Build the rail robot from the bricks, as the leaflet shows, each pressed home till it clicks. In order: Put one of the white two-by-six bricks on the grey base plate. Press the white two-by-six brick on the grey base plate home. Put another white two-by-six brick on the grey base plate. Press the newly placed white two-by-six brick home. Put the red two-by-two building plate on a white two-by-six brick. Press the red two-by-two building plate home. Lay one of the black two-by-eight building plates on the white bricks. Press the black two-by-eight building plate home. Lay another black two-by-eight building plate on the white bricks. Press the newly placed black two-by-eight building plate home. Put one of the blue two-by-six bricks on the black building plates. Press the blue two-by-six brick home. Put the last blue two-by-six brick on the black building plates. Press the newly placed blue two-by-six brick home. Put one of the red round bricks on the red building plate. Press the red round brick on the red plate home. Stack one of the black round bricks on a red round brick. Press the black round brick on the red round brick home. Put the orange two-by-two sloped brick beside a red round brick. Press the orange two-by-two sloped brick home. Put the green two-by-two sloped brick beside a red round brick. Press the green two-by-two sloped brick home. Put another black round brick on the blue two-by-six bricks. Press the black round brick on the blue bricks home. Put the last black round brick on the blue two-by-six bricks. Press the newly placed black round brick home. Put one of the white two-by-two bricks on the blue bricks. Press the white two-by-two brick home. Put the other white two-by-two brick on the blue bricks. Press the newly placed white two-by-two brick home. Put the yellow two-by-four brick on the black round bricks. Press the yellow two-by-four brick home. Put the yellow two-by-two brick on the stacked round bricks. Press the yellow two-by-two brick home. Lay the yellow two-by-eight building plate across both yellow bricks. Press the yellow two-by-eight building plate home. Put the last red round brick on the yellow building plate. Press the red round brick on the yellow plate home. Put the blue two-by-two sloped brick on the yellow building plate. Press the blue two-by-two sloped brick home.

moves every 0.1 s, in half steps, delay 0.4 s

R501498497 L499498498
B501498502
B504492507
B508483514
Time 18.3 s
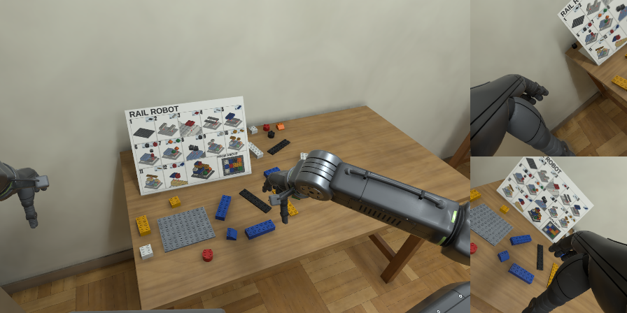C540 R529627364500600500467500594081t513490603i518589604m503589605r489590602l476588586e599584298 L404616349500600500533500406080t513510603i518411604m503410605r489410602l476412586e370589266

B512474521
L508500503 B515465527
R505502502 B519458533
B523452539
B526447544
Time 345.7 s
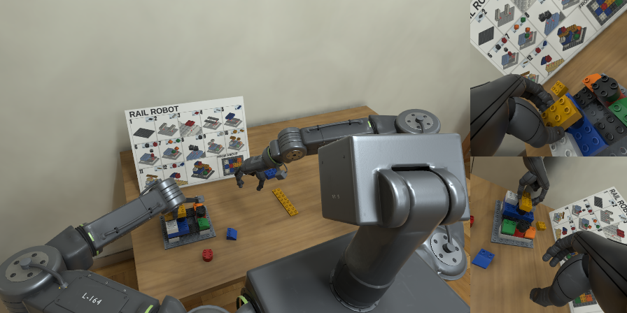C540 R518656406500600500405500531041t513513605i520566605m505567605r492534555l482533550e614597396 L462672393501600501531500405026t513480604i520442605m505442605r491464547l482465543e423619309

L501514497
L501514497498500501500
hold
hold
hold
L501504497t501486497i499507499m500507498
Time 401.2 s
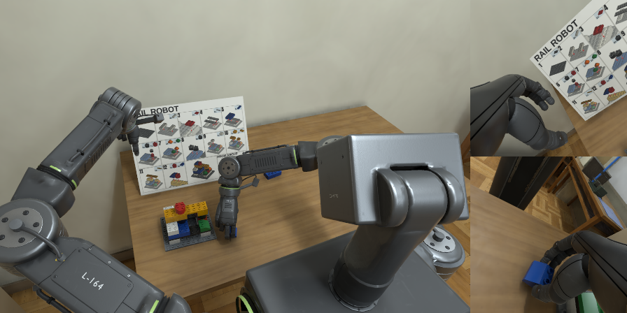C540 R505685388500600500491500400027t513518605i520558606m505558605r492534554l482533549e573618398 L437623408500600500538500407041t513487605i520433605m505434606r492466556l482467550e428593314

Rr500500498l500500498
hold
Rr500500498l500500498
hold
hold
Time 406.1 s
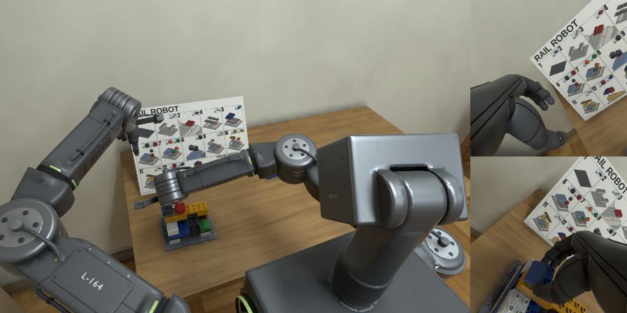C540 R458665390500600501471499596026t512519604i520557605m505558605r491535547l482535543e540606379 L437623408500600500538500407041t513487605i520433605m505434606r492466556l482467550e428593314

hold
R504500498
R505500497
R506500499
hold
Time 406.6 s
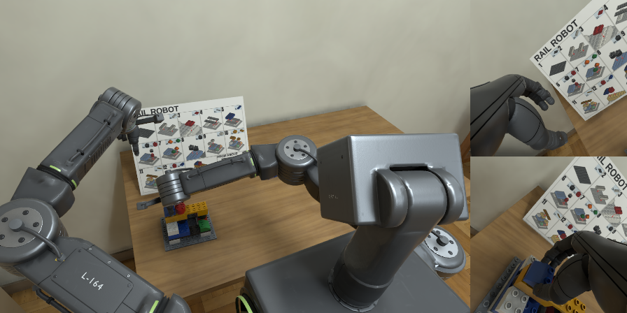C540 R459666391500600501472499596026t512519604i520557605m505558605r491535547l482535543e541608380 L437623408500600500538500407041t513487605i520433605m505434606r492466556l482467550e428593314

R505498502
hold
R501500502
hold
hold
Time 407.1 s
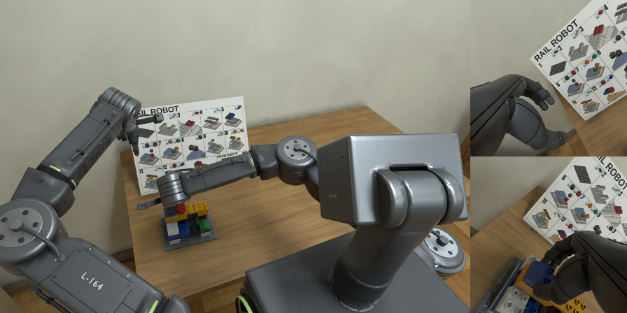C540 R460666391500600501472499596026t512519604i520557605m505558605r491535547l482535543e541608381 L437623408500600500538500407041t513487605i520433605m505434606r492466556l482467550e428593314

R501500497
R503502496
R503506496
R503512496
hold
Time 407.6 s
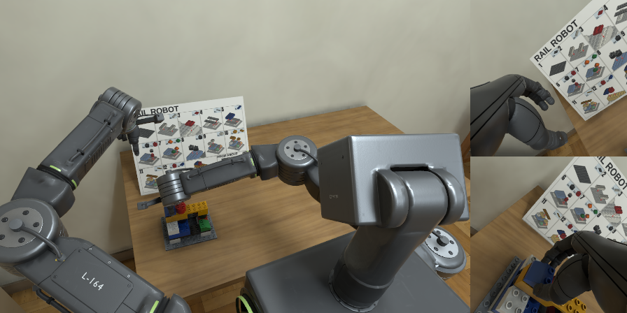C540 R459666391500600501472499596026t512519604i520557605m505558605r491535547l482535543e541608380 L437623408500600500538500407041t513487605i520433605m505434606r492466556l482467550e428593314

R503510496
hold
hold
R503502496t502514497i500493499m500493498
R503500496t500499500i500499500m500499500
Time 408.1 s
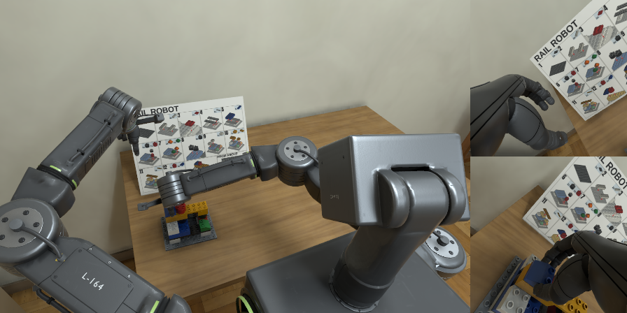C540 R459667391500600501472499596026t512519604i520557605m505558605r491535547l482535543e541609380 L437623408500600500538500407041t513487605i520433605m505434606r492466556l482467550e428593314

Ri500501500m500501500
Rt500499500i499501500m500501500
Rt500499500i500502500m500502500
R504496498t500498500i500502500m500502500
R504484498t500493500i500508500m500508500r500500502l500500502
R502472499t501495500i500507500m500507500r500499503l500499502
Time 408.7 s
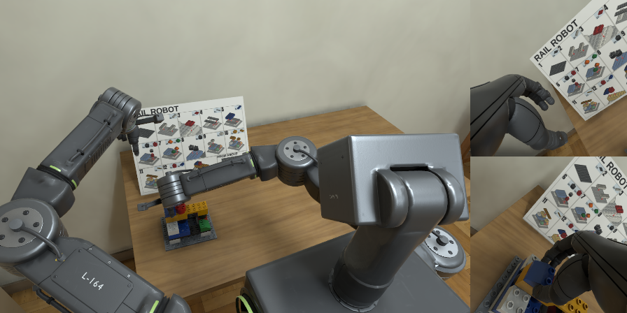C540 R459667391500600501472499596030t512517605i520559605m505560605r491535547l482535543e541609380 L437623408500600500538500407041t513487605i520433605m505434606r492466556l482467550e428593314

R502462499t501497500i500504500m500504500r500499506l501498505e501480497
R502460504l500499503e500472496
R496468524m500499500l500500502
R493482544r500500502l500500501
R495496543r500500502l501500501
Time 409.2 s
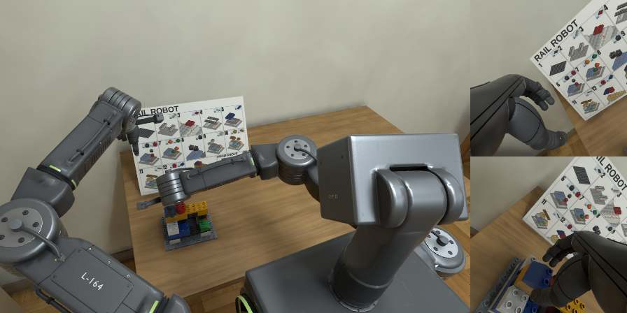C540 R459664391500600501472499596043t512512605i520567606m505567605r492534550l482534545e541607381 L437623408500600500538500407041t513487605i520433605m505434606r492466556l482467550e428593314

R498504528l501500501
R504508512l500500501
R505510502t500501500r500500501l500500501
R505516497l500500501
R504520498
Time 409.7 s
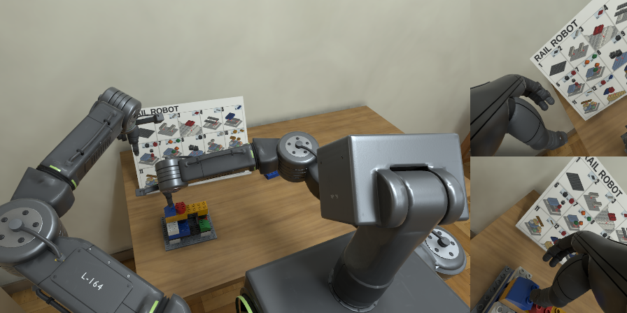C540 R458660397500600500472500596042t512512605i520566606m505566605r492534554l482533548e541605380 L437623408500600500538500407041t513487605i520433605m505434606r492466556l482467550e428593314

R504524498l500500501e496530502
R504526500e499530503
R504526500t500499500e499532503
R504522503500500500500e496520500
R504510503t499497501
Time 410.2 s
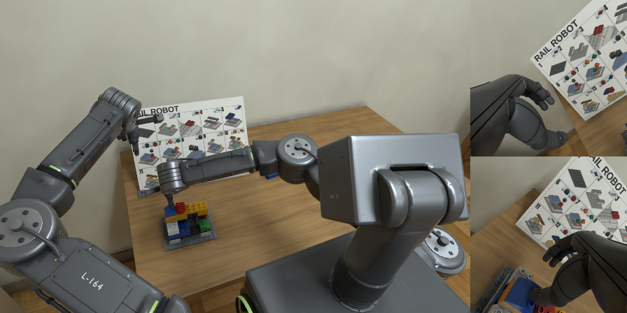C540 R458663398500600501472499596041t512513604i520566606m505566605r492534555l482533549e541607381 L437623408500600500538500407041t513487605i520433605m505434606r492466556l482467550e428593314

R503496501
R505478497t498497501
R509464487e503474501
R517462462e506454499
R524470441t500501500e506442495
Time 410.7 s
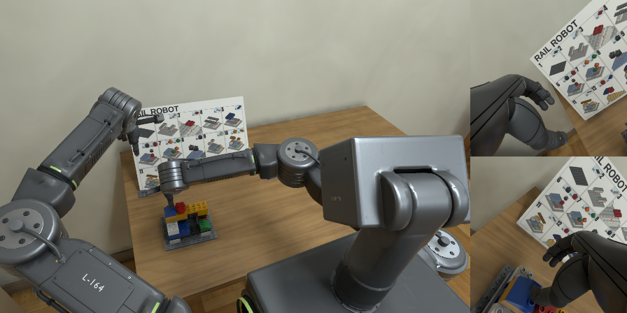C540 R459663398500600499472501596041t514513604i520566606m505566605r492534555l482533550e541610381 L437623408500600500538500407041t513487605i520433605m505434606r492466556l482467550e428593314

R526484436e505448493
R523492444e503462492
R516496465e502478495
hold
hold
